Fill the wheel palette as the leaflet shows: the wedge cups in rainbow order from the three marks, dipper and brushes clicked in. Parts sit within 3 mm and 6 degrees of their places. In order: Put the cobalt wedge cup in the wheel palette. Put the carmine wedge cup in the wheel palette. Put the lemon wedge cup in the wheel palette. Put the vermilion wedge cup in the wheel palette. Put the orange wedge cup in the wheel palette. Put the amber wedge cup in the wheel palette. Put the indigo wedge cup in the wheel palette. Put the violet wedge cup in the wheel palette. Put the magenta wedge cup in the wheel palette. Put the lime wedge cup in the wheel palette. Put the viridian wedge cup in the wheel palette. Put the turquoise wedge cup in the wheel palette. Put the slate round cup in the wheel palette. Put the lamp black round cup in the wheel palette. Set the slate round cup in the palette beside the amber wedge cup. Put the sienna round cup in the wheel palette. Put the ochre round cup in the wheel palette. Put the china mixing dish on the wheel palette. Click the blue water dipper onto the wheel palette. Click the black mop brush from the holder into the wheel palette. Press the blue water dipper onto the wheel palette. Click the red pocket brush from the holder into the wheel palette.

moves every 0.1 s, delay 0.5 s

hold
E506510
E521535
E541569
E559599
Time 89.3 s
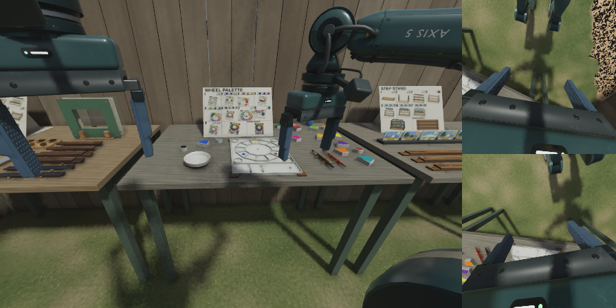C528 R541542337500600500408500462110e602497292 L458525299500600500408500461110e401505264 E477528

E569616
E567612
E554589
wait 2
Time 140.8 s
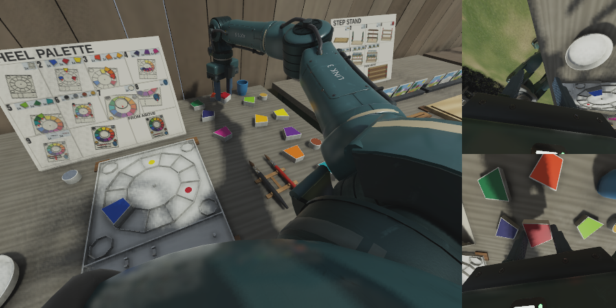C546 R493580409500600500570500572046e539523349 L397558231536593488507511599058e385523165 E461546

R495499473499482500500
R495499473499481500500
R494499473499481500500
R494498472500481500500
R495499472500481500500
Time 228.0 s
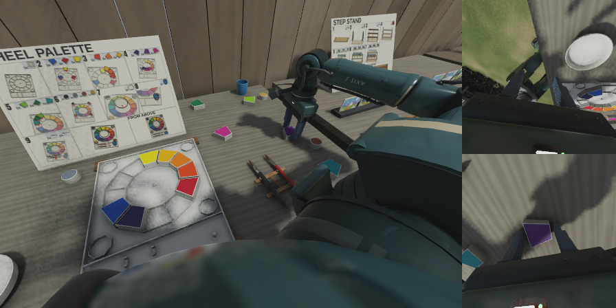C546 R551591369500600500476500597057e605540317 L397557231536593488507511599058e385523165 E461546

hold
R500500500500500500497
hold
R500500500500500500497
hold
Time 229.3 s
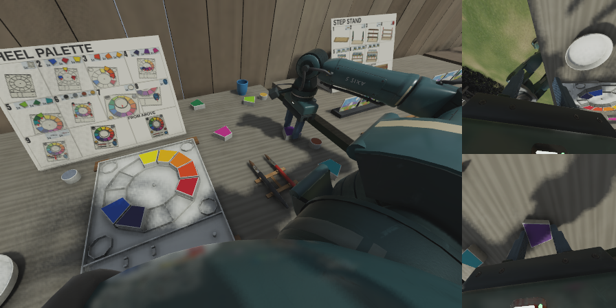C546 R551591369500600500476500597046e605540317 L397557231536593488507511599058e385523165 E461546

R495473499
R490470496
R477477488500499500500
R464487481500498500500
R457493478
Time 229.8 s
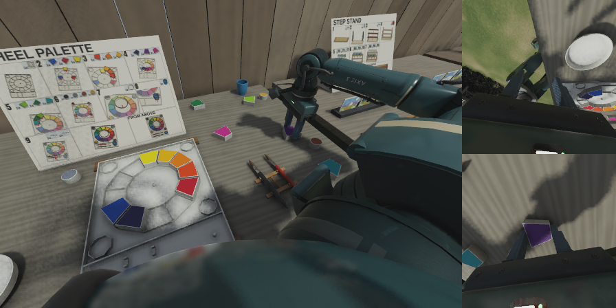C546 R551590369500600500476500597046e605540317 L397557231536593488507511599058e385523165 E461546

R456496477500498500500
R456497476500498500500
R455497475500498500500
R455496477499498500500
R456496478499498500500e469485523
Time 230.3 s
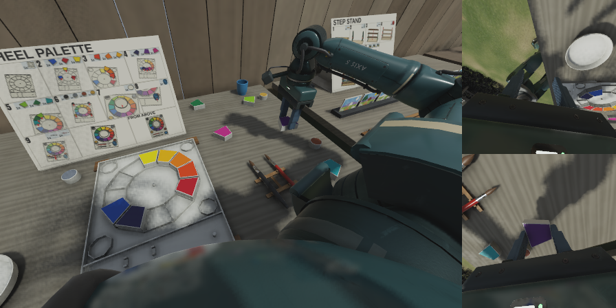C546 R542579365500600500474500597046e602538321 L397557231536593488507511599058e385523165 E461546

R456497478500498501500
R456496477500498501500
R458497472500498500500
R460498468500498500500
R463498464500498501500
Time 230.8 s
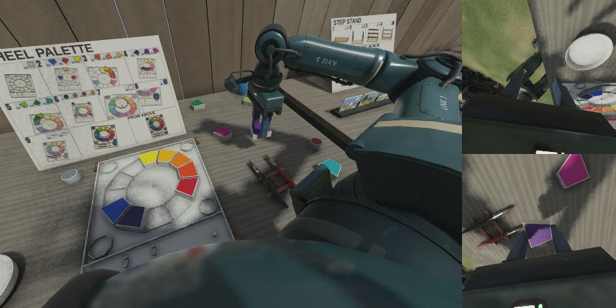C546 R516576351501600500471500596046e587532336 L397557231536593488507511599058e385523165 E461546

R465498462499498501500
R466499461
R467499461500498500500e454486507
R468499462500498500500
R468498463500498501500
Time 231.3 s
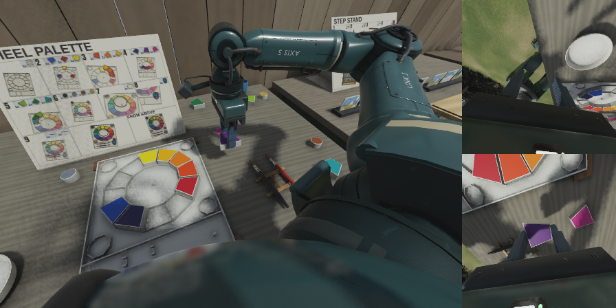C546 R496574338501600501468500595046e570525344 L397556231536593488507511599058e385523165 E461546

R467497462499498501500
R465496461499498500500
R467500463500499500500e449490489
R471506467500499500500
R480515476500499501500
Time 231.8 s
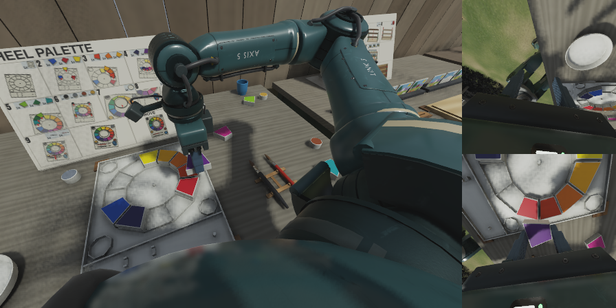C546 R478574318501600501464500593046e546519348 L397557231536593488507511599058e385523165 E461546

R490523487
R497523495
R500519499
R500510500
hold
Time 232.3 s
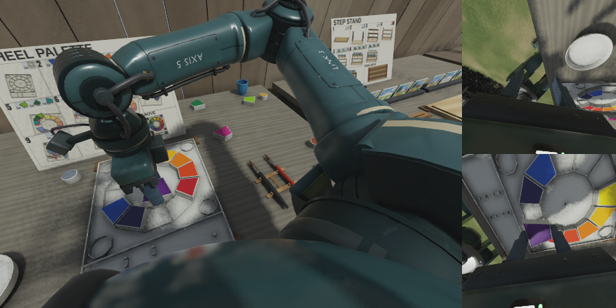C546 R461574299501600500462500592046e520515344 L397557231536593488507511599058e385523165 E461546

hold
R501502500
R501504500
R501506500
R501506500
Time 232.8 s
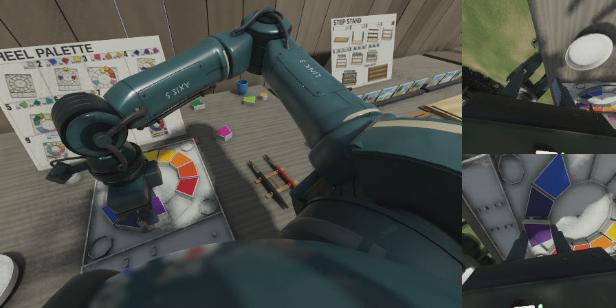C546 R458584295500600500462500592046e515520344 L397557231536593488507511599058e385523165 E461546

R500507500
R500507501
R500506501
R501505500
R501505500
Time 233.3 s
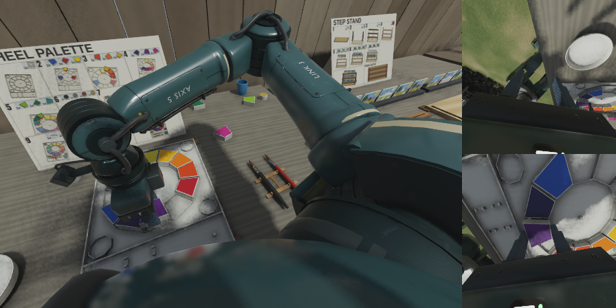C546 R459586295500600500462500592046e515521344 L397557231536593488507511599058e385523165 E461546

R500505500
R501504501
R501503501
hold
hold
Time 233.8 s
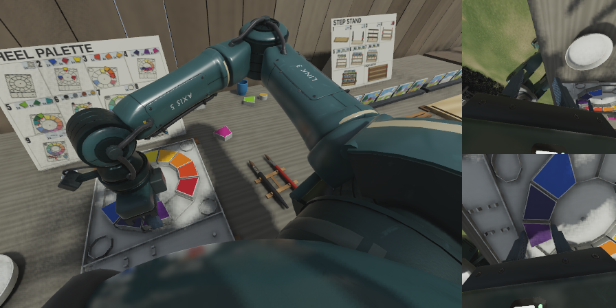C546 R459589295500600500462500592046e514522344 L397557231536593488507511599058e385523165 E461546

R501503500500500499511
hold
hold
hold
R499498500
R499495500
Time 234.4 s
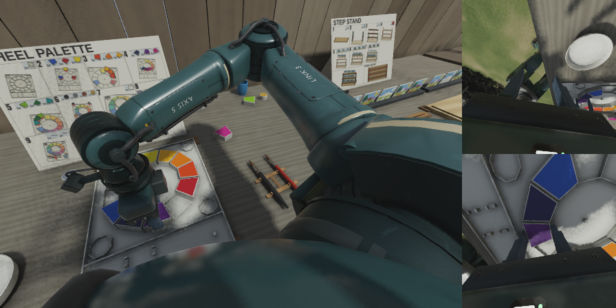C546 R459591295500600500461500592046e514523345 L397557231536593488507511599058e385523165 E461546

R500492500
R500489501
R500487501
R499484500
R500487499
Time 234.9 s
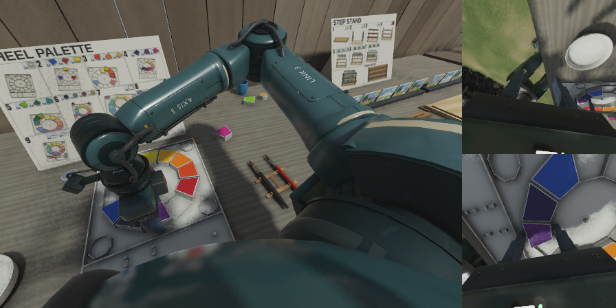C546 R459591295501600500461500592057e514524344 L397557231536593488507511599058e385523165 E461546

hold
R500499500
hold
hold
R504499507500499500509
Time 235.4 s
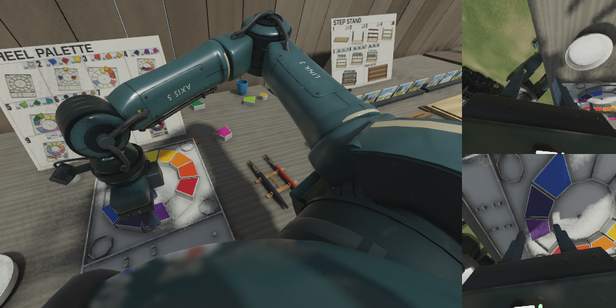C546 R459584295500600500462500592057e515521344 L397557231536593488507511599058e385523165 E461546

R508497515
R512494524500498501500e526497507
R514492529500496500500
R517490535500495500500
R519490539500494500500
R521490542500493500500
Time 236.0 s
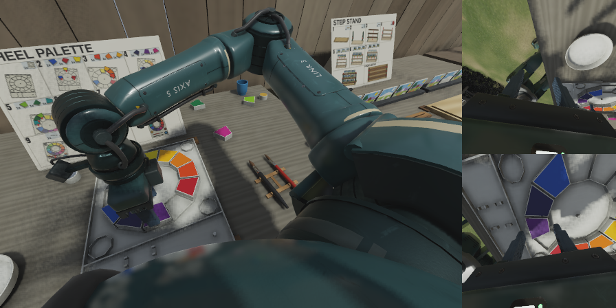C546 R459583296501600500461500592062e516520344 L397557231536593488507511599058e385523165 E461546

R522492542500494500500
R522495543500494500500
R521498544501494499500
R520500543501494499500e529504497
R520502544501494500500
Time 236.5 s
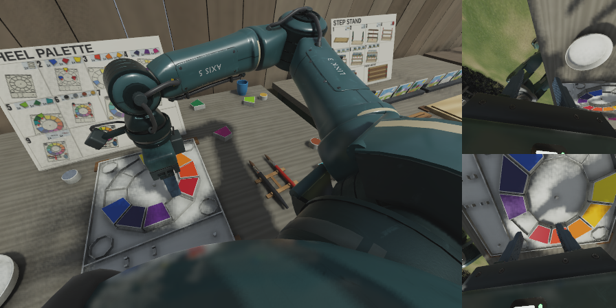C546 R467579312500600500454500589066e533520348 L397557231536593488507511599058e385523165 E461546

R519504542500493500500
R520506542500493500500
R520508541500494500500
R519508539501495500500
R517508535501496499500
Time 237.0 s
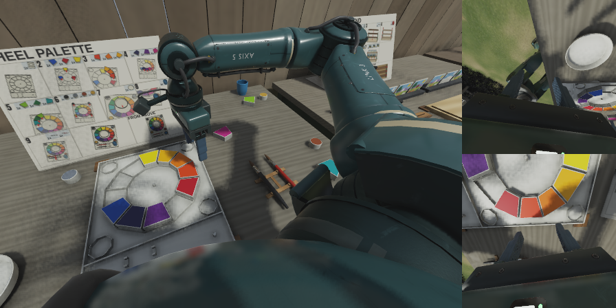C546 R479577335500600500444500583066e552523348 L397557231536593488507511599058e385523165 E461546

R514506530501497499500e507501498
R511505523500498500500
R508504516
R504503509
R501500503
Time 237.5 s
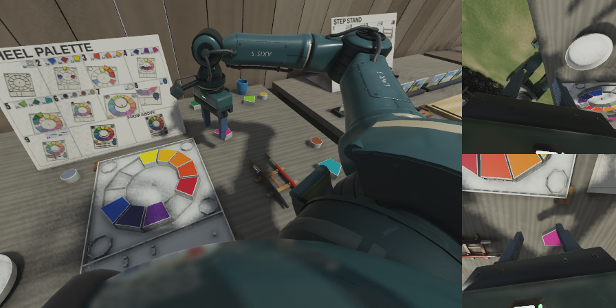C546 R489579357500600500435500576066e563527347 L397557231536593488507511599058e385523165 E461546

hold
hold
R499503500
R499507500
R500511500
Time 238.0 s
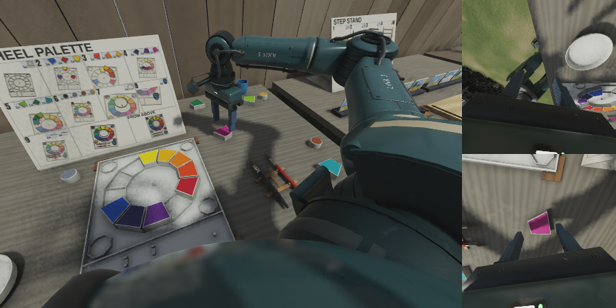C546 R494582368500600500433500574066e566528346 L397557231536593488507511599058e385523165 E461546

R500513500
R500514500
R500514499
R500512499
R500509500
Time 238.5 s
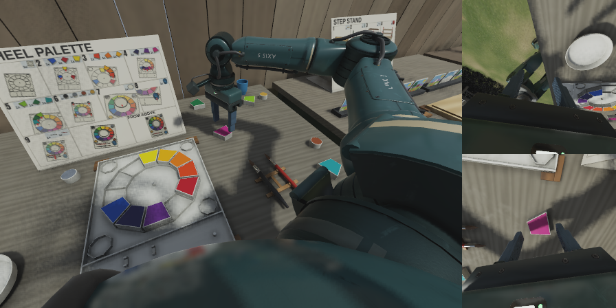C546 R494583368500600500433500574066e566529346 L397557231536593488507511599058e385523165 E461546

hold
hold
hold
R500500500500500500497
hold
